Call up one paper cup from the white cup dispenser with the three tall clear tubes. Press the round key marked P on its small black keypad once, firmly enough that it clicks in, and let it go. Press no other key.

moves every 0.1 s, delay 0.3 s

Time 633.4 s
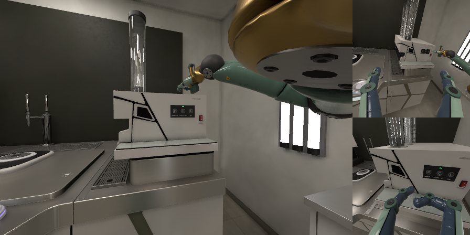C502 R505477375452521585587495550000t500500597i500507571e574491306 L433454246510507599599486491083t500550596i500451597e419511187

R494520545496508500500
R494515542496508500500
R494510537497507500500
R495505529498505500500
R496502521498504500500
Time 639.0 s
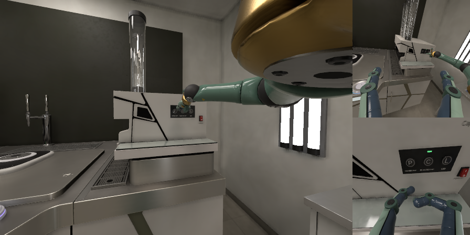C502 R505494403475532591596500526000t500500597i500507571e561485319 L433455246510507599599486491083t500550596i500451597e420512187

Rt500480504i500510518
Rt500463503i500528525
Rt500458498i500538519
Rt500469496i500530509
Ri500519500
Rt500494498
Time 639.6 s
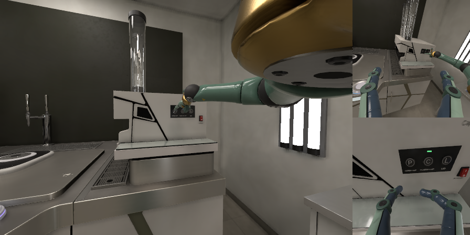C502 R505494403475532591596500526038t500474601i500523593e561485319 L433455246510507599599486491083t500550596i500451597e420511186

hold
hold
hold
hold
hold
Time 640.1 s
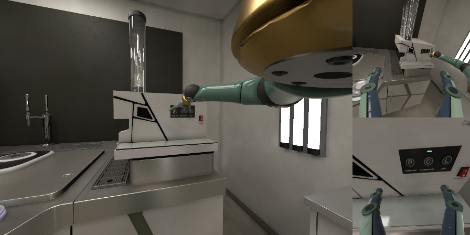C502 R505494403475532591596500526083t500451597i500549597e561485319 L433455246510507599599486491083t500550596i500451597e420511186

hold
hold
hold
hold
hold
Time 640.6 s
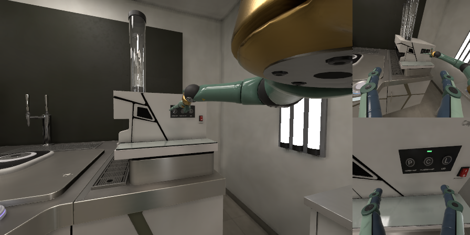C502 R505494403475532591596500526083t500451596i500549597e561485319 L433455246510507599599486491083t500550596i500451597e420511186

done
